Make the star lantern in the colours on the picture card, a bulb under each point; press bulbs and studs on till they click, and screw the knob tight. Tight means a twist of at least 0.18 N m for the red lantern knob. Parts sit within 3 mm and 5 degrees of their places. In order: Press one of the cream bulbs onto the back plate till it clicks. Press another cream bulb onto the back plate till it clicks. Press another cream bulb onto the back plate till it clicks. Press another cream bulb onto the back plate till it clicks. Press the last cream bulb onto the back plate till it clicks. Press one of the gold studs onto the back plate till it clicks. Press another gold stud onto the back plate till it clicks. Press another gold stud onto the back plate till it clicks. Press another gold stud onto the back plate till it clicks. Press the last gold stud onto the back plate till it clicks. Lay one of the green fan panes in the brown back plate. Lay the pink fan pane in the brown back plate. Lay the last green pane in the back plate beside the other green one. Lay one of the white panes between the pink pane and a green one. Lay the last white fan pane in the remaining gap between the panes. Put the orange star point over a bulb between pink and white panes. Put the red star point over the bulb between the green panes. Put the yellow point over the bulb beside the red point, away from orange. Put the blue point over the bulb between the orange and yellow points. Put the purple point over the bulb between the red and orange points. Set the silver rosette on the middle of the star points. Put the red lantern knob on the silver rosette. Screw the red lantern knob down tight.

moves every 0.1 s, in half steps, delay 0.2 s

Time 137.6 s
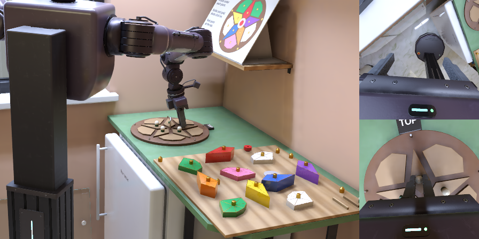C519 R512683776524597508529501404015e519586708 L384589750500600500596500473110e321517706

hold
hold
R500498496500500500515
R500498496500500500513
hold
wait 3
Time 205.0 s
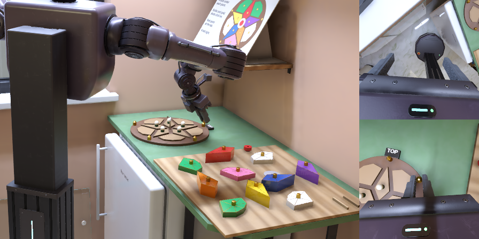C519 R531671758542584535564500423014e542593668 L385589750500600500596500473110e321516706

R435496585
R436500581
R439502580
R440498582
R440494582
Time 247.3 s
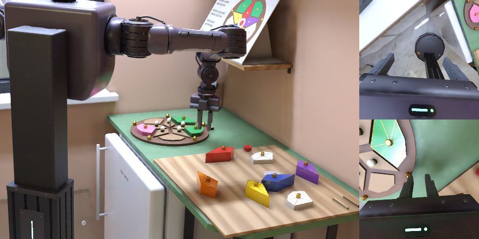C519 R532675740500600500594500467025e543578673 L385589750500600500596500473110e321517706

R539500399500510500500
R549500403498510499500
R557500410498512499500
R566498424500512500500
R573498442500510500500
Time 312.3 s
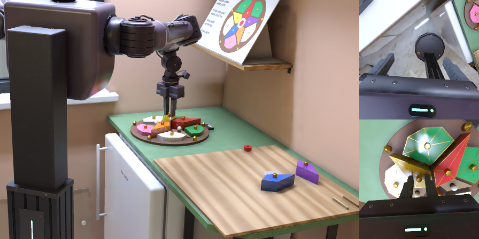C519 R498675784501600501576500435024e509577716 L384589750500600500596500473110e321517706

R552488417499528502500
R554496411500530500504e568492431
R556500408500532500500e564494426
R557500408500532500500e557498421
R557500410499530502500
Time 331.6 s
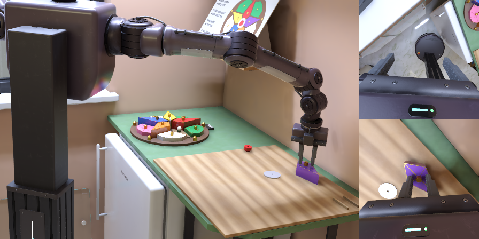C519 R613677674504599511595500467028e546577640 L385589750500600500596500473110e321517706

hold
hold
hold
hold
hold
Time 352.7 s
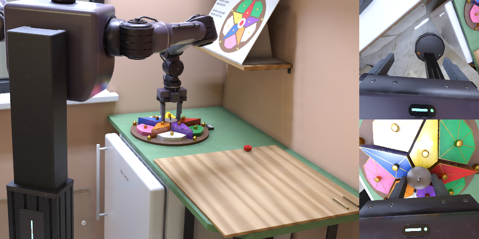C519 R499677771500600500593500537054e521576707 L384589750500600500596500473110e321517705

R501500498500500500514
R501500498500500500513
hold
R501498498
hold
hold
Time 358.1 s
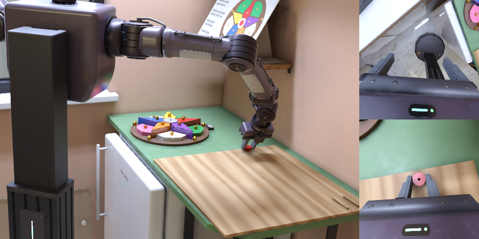C519 R571684724483584552595500530029e545579638 L385589750500600500596500473110e322517706

hold
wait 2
R498484499500498500500
R499472497500496500500
R499474497500492500500
R499476497500488500500
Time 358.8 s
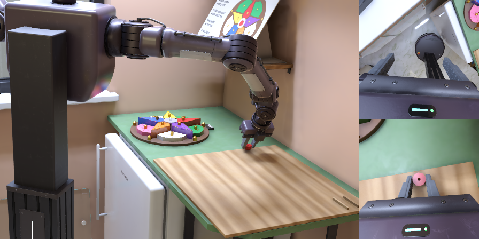C519 R571682725483584552595500531028e545579638 L385589750500600500596500473110e322517706

R498456499500490500500
R494438498500494500500
R476436495
R451446495
R427464490e486506457
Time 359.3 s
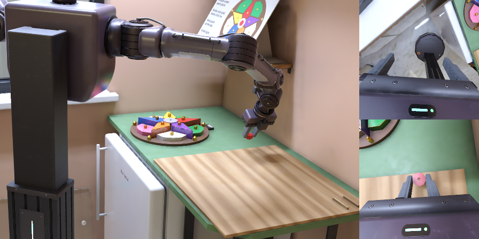C519 R570670724479584550593500538028e544577634 L385589750500600500596500473110e322517706

R414480490e483510455
R424490491
R441498493
R439498497
R427496501
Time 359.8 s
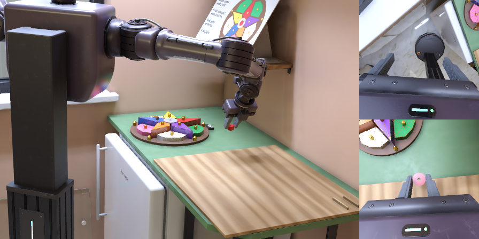C519 R551664722479584550593500538028e540578621 L384589750500600500596500473110e322517706

R415496516
R410498535
R412500553
R420500566
R428498574
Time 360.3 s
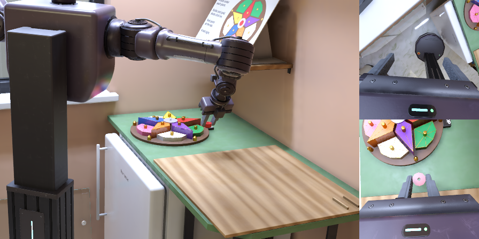C519 R530664727479584550592500538028e540578621 L384589750500600500596500473110e322517706

R433496578
R439494580e517490602
R443494585e510488612
R446498589e502490616
R446502587e491494612
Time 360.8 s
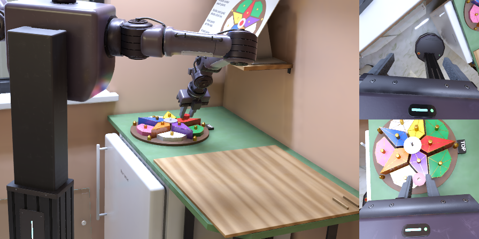C519 R512663749479584550592501538028e546576645 L385589750500600500596500473110e322517706

R453504576
R459508558
R476512531
R491514512
R497510501
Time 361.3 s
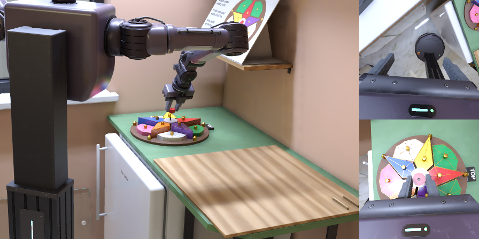C519 R499666770479584550592501538028e543575672 L384589750500600500596500473110e322517706

hold
hold
hold
hold
R500502500
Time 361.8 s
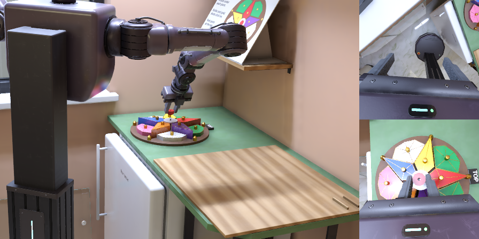C519 R498668771479584550592500538028e542576675 L384589750500600500596500473110e321517706

R500506500
R500508500
R500508500
R500506500
hold
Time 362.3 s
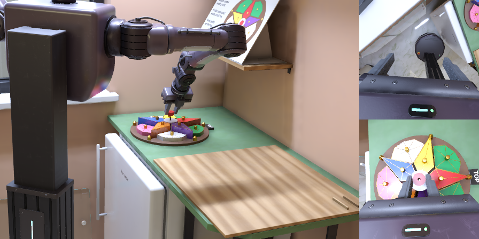C519 R498669772479584550592500538028e542577675 L384589750500600500596500473110e321517706

R499504497
R499506497
R499508497
R499512497
R499516497
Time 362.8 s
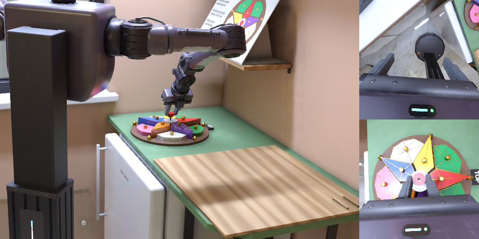C519 R499670772479584551592500538028e542577676 L384589750500600500596500473110e321517706

R500500500500500500500
R501500496498500499500
hold
hold
hold
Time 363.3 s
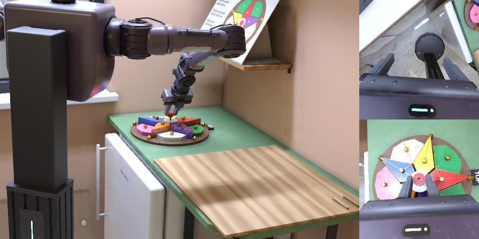C519 R498670772479584551592501538028e542578676 L384589750500600500596500473110e322517706

hold
hold
R500498496
R500498494
R501498496
R503500499
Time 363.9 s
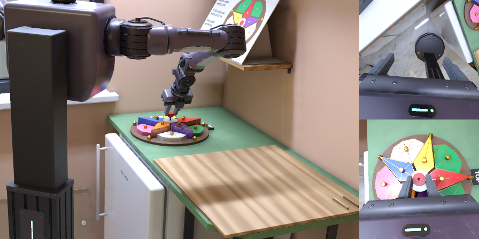C519 R499671772479584551593500538028e542578676 L384589750500600500596500473110e322517706

hold
R500500500
hold
R499500497
hold
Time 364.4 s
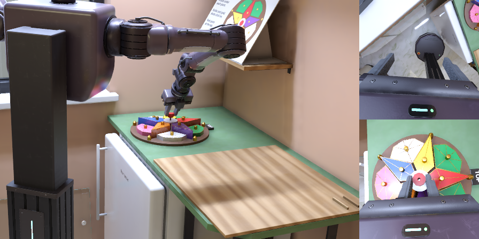C519 R499671772479584551592500538028e542578676 L384589750500600500596500473110e321517706

R500498496
R502498494
R503500497
R503504497
R501508498
R501510498
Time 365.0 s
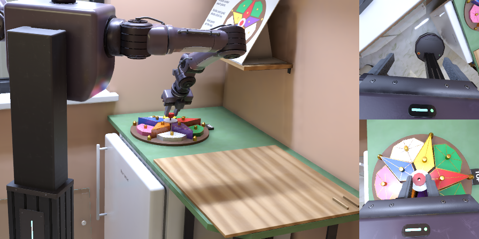C519 R499671772478583551592501538028e542578675 L384589750500600500596500473110e321517706

R501510498
hold
R501504498
hold
hold
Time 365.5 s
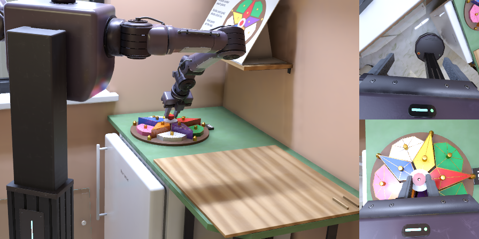C519 R499673772479583551592500538028e542579676 L384589750500600500596500473110e322517706

R500500500500500500500
hold
hold
hold
R500500500500500500515
R500500500500500500510
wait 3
R497496497
R497496497498500499500
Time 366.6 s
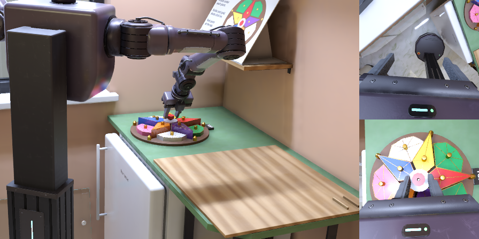C519 R499673772479583551592501538038e542579676 L384589750500600500596500473110e322517706

R500502496486500493500
R500508496474500488500
R499506497469500486500
R499504497469500486500
R499502497471500487500
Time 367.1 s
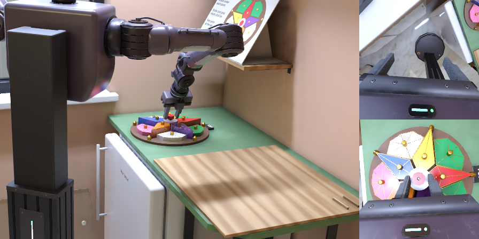C519 R499674771482589542592500538038e540577682 L385589750500600500596500473110e321517706

R500502496471500487500
R498502495473500488500
R498502495474500488500
R501502496474500488500
R501502496477500492500
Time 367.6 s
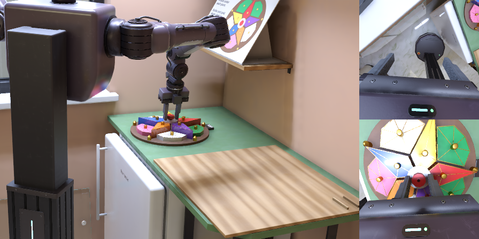C519 R499675771494599515592500538038e529574698 L384589750500600500596500473110e321517705

R500500496487500495500
hold
R501498496
R501498498502500501462
hold
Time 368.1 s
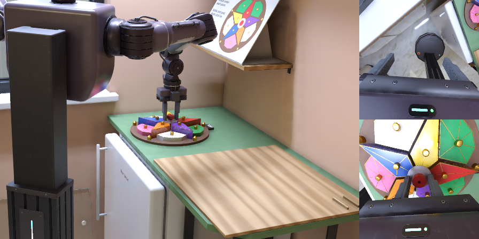C519 R499676770500600499592500538038e521574707 L384589750500600500596500473110e321517705

hold
hold
hold
hold
hold
